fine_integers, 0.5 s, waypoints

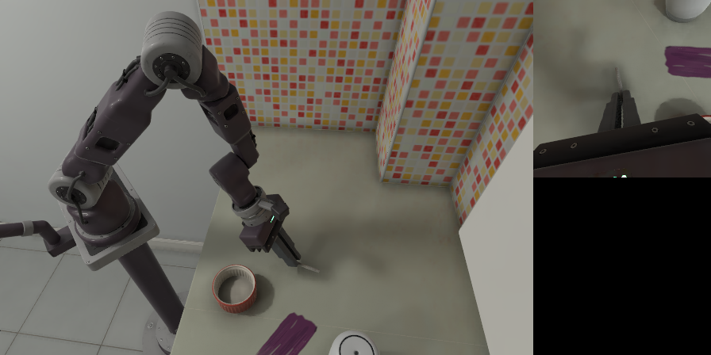R 380 276 39, 42 25 -87, 50 -87 0, 6. Camera 671 32 721, -56 37 -74, 60 80 -5
38037,27567,3941,-28183,-7542,-7303,611

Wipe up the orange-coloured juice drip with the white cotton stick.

34980,26786,4570,-29886,-2608,-7500,691
